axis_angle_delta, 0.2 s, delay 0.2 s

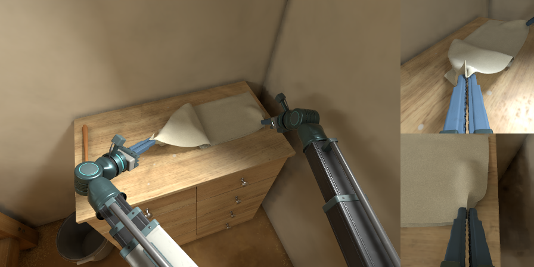R 737 283 914, 46 46 -76, 71 -71 0, 4. L 404 598 997, 90 -9 -42, -10 -99 0, 3. Camera 68 258 1624, 56 26 -79, 44 -90 1

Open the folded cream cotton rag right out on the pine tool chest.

right position: 0.2 -0.5 -1.6; rotation: -0.70 0.71 0.00 7.2; gripper: 1.6
left position: 0.0 0.0 0.0; rotation: -0.34 0.91 0.25 0.1; gripper: 0.4
